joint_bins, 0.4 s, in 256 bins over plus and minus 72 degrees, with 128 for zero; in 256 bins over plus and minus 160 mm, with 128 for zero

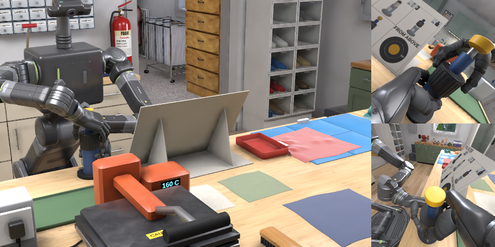R joints 102 38 -98 66 142 -83 -40, 504 -161 983, -48 13 -87, 27 96 -1, 70, tips 16 4 125, 22 89 126, 4 90 126, -13 84 122, -28 87 109. L joints 52 6 -78 102 -23 -71 151, 504 -164 911, 51 -81 -29, -85 -53 -1, 46, tips 16 -18 124, 22 -77 125, 5 -80 125, -12 -81 122, -26 -76 109. Torso joints 245. Base. Camera 1956 -903 1539, -74 59 -31, 62 78 0

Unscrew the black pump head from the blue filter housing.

145 154 109 177 94 187 207 205 127 130 128 128 126 128 128 126 128 128 128 128 128 131 127 128 128 128 128 128 128 128 82 128 128 128 128 128 128 128 128 128 128 128 128 128 128 128 129 128 128 128
